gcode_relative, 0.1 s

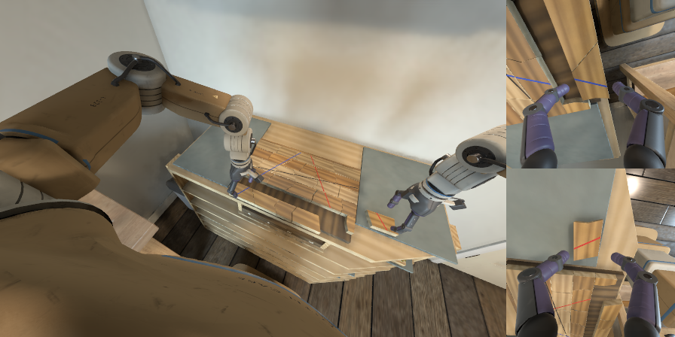R 479 -274 90, -1 0 -100, -100 -9 1, 65, tips 0 -42 146, 0 40 146. L 379 216 73, 1 0 -100, -97 23 -1, 68, tips 0 43 146, 0 -42 146. Base. Camera 87 33 607, 56 27 -78, 43 -90 0

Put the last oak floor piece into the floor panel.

T1 G91 G1 X1.1 Y-1.0 Z-2.5 A0.0 B0.0 C-0.8 S67.8
T2 G91 G1 X-0.1 Y-0.3 Z3.9 A-0.1 B-0.1 C-8.1 S68.4
